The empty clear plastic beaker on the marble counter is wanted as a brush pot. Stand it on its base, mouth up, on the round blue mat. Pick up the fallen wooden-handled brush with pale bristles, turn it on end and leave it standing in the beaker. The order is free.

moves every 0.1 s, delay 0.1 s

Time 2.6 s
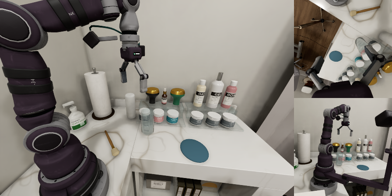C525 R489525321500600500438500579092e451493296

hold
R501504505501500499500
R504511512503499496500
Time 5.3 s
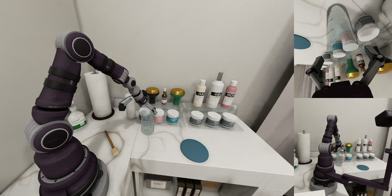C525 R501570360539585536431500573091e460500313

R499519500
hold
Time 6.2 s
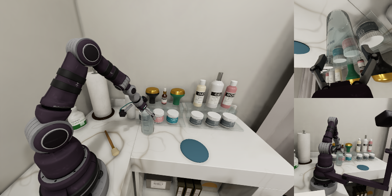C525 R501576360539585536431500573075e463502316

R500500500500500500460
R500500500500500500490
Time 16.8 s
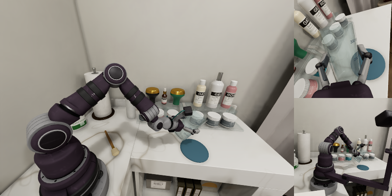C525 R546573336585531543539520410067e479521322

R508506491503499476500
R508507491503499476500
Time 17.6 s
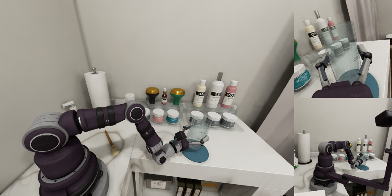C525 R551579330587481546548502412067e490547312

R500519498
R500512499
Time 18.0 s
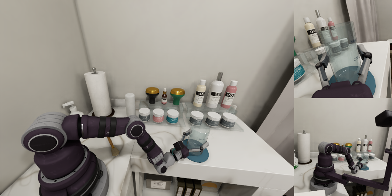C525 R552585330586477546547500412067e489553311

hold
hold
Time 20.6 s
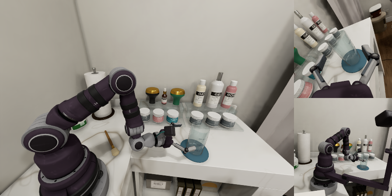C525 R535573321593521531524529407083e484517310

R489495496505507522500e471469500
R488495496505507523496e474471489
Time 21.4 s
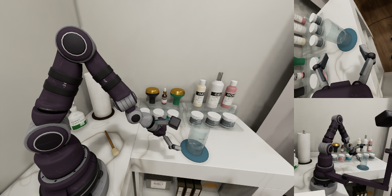C525 R525570319574564521488543411074e466499306

R476502501504508522500
R473504502504508522496
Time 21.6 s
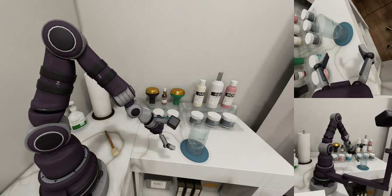C525 R521570319566573519478543412071e463497304

R470505504504509522500
R468506506504509522495
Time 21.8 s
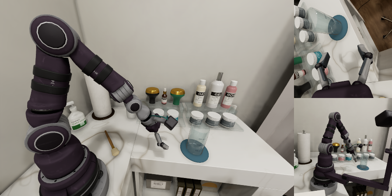C525 R516571319556581518468542415068e460496303

R465508507503510522500
R461511509503510522493
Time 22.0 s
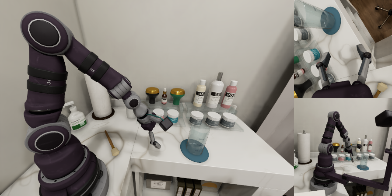C525 R509572321544588517455538419063e458495301

R457513510502510522500
R454515512502510522491
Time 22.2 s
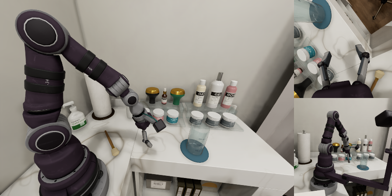C525 R503574322536592516448534422058e457495301

R449517515502511522500
R445519517502511522491
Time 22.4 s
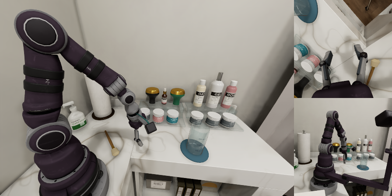C525 R495576324525596516439528426052e456495301

R442521518502512521500
R442522518501511521493
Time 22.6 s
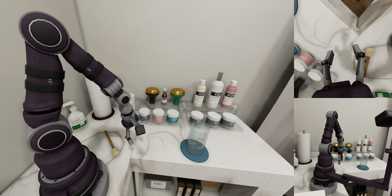C525 R483580328511598515429519432045e456495303

R446520517501510519500
R453518515501509517496
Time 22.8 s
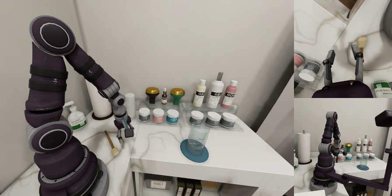C525 R473584331500599516423510436041e457496306

R463514512501507513500
R473510509501506510500
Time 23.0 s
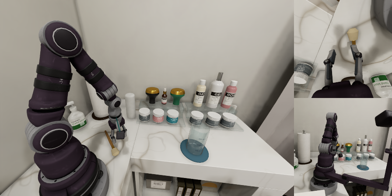C525 R468586333494599516421505440038e458497308

R484506505
hold
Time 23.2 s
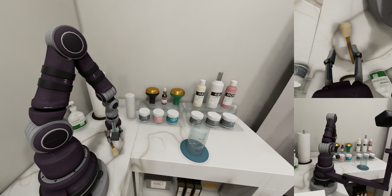C525 R463588335489598517418501442038e459498310

R497501501
hold
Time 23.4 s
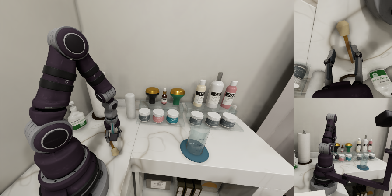C525 R462588335489598517418500443038e459498311

hold
R498508498500500500497
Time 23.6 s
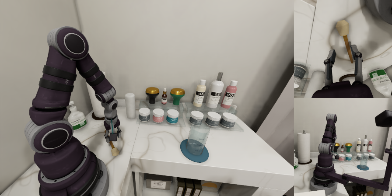C525 R462588335488598517418500443038e459498311

R496517495500500500494
R494523494
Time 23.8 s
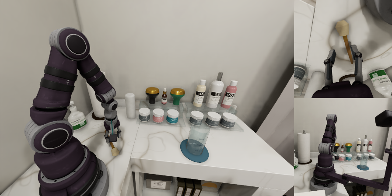C525 R462591334488598517418500443038e460499313

R495523495500501500490
R497520497
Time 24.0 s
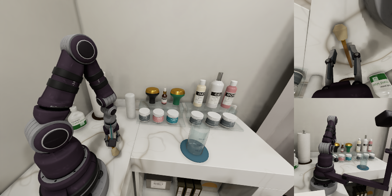C525 R461595333488598517418500443028e462502316

R499517498
R500511499
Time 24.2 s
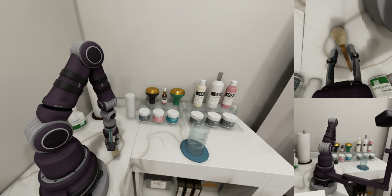C525 R460598333488598517418500443028e464505319

hold
hold
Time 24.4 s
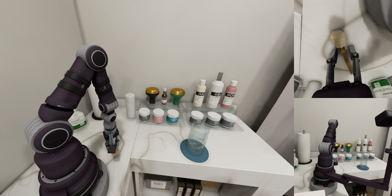C525 R460600333488598517418500443028e465506320

R500500500500500500472
hold
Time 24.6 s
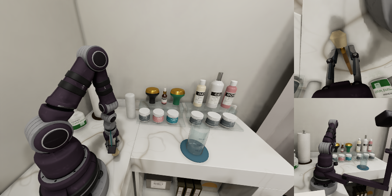C525 R460600333489598517418500443028e465506320

hold
hold
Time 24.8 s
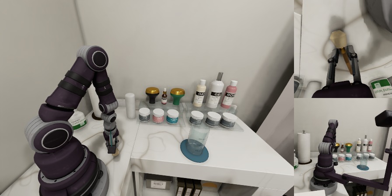C525 R460600333488598517418500443015e465506320

hold
hold
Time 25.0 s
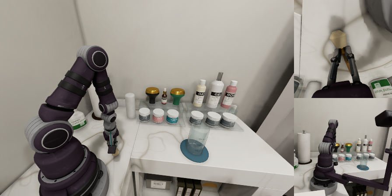C525 R460600333488598517418500443012e465506320

R500498501
R501489503
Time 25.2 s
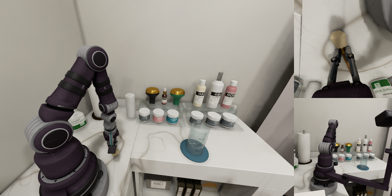C525 R460600333488598517418500443011e465506320

R503478505
R504471506
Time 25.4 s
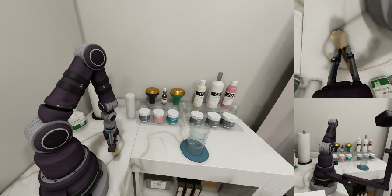C525 R461597333488598517417500444011e464505319

R504471506
R502479504
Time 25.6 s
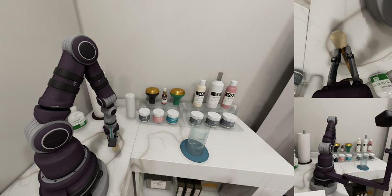C525 R461591335489598517417500444011e460500313

hold
R500497501
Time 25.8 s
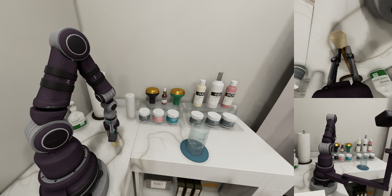C525 R462589335489598517417500444011e459499311

hold
hold
R509492500498498497500
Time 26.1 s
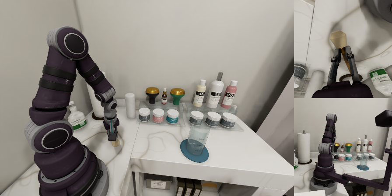C525 R462588335488598517417500443011e459498311

R519482499496495493500
R531470498494493489500
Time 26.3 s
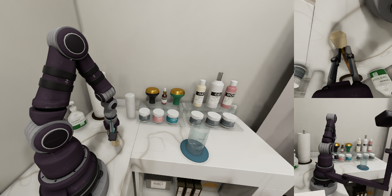C525 R462588335489598517418501443011e458498310

R539463498493491486500
R544457497492490484500
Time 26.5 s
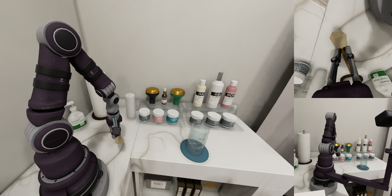C525 R467583335494599513420503440011e456496307

R547455497491489483500
R548455497490489483500
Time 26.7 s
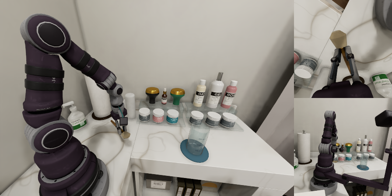C525 R477574334505600507426509433011e453494302

R548456497490489482500
R548457497490489482500
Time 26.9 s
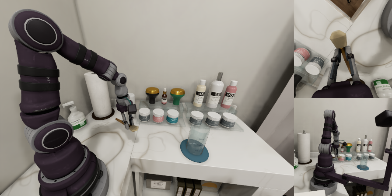C525 R485566334515599502432512428011e452494302

R548459497490489482500
R549462498490488482500
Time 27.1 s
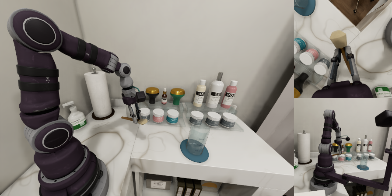C525 R493558333525597498438514423011e453494302

R549464497490488482500
R549467497491488481500
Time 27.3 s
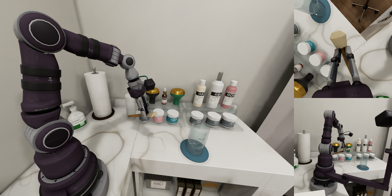C525 R500553333532594495443515419011e453495303

R549470497491489481500
R549473497490489481500
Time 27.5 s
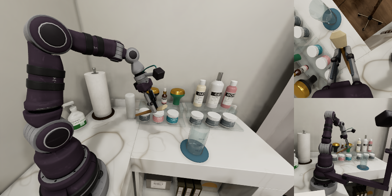C525 R510546332545589493453517413011e455496307

R549476498490488481500
R549479498490488481500
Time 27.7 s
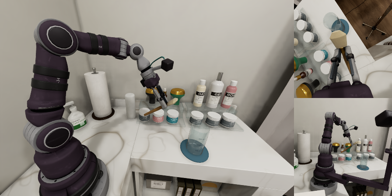C525 R519542332555583491460516410011e457497309

R550483498490488482500
R550487497490488482500
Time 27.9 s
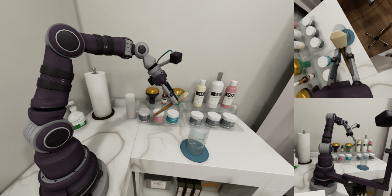C525 R527538332564576490469514406011e459499311

R549490497490488482500
R548493497491488481500
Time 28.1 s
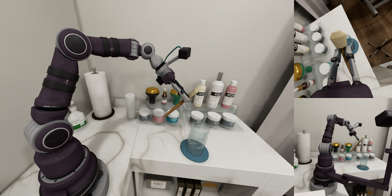C525 R534536331570571491475512404011e461500312

R547494498491489482500
R542496498492490484500
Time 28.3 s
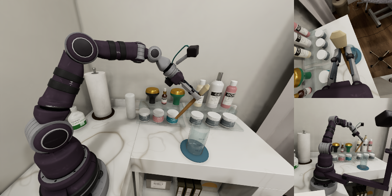C525 R544535330580560492484508402011e466502314

R536497498493491486500
R528498499494493489500
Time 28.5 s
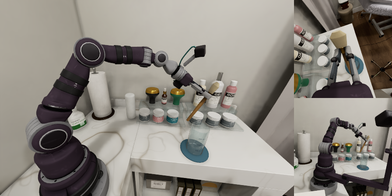C525 R550534330584554494489505401011e467504314

R521499499496494492500
R513500500
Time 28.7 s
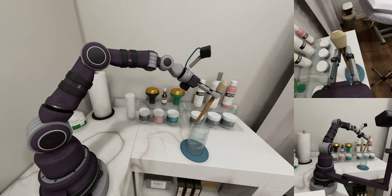C525 R555534330588548496494502400011e470506315

R506500500499498497500
hold
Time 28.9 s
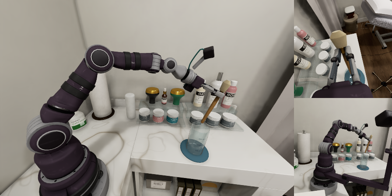C525 R558534330590545498497501400011e472507315

hold
hold
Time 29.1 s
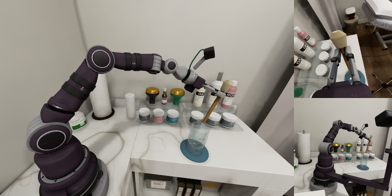C525 R558534330590544498497500400011e472507315

R498511500
R496523500
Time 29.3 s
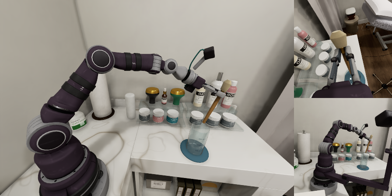C525 R558534330590543498497500400011e472507315

R493538500
R491547500
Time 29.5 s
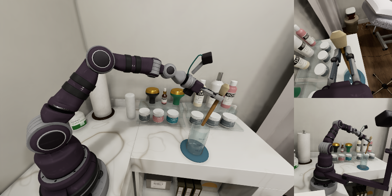C525 R557540330590543498497500400011e471507316

R489552500
R489551500500500501500
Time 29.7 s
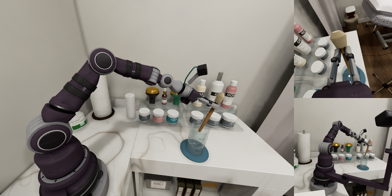C525 R556547330590543498497500400011e472508317

R490546500
R492539500
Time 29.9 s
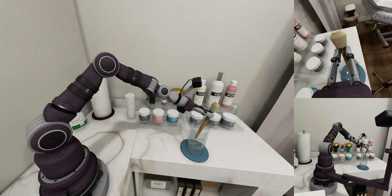C525 R554558330590543498497500400011e473512320

R494531500
R496524500
